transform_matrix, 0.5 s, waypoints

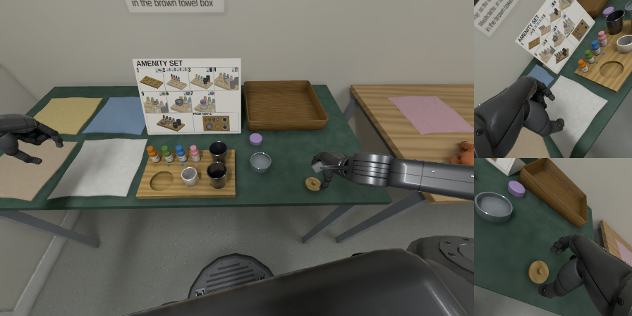R 328 -357 69, 0 0 -100, 97 -25 0, 75, tips 15 2 125, 23 92 126, 6 91 126, -10 40 66, -21 39 60. L 466 408 224, 0 0 -100, -82 57 0, 27, tips 15 -18 124, 16 -76 125, 6 -43 74, -10 -40 66, -21 -39 60. Base. Head -12 52. Camera 72 -16 592, 59 -13 -80, -21 -98 0
right matrix: 0.248 0.969 0.002 0.328 0.969 -0.248 0.003 -0.357 0.003 0.001 -1.000 0.069; gripper: 0.075; thumb: 0.015 0.002 0.125; index: 0.023 0.092 0.126; middle: 0.006 0.091 0.126; ring: -0.010 0.040 0.066; little: -0.021 0.039 0.060
left matrix: -0.567 -0.824 0.004 0.466 -0.824 0.567 0.000 0.408 -0.003 -0.003 -1.000 0.224; gripper: 0.027; thumb: 0.015 -0.018 0.124; index: 0.016 -0.076 0.125; middle: 0.006 -0.043 0.074; ring: -0.010 -0.040 0.066; little: -0.021 -0.039 0.060
base: 0.000 0.000 0.000
head: -0.210 0.909

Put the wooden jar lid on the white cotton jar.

right matrix: 0.247 0.969 0.002 0.330 0.969 -0.247 0.002 -0.357 0.002 0.001 -1.000 0.068; middle: 0.006 0.092 0.126; ring: -0.010 0.041 0.066
left matrix: -0.566 -0.824 0.003 0.466 -0.824 0.566 -0.001 0.408 -0.001 -0.003 -1.000 0.224
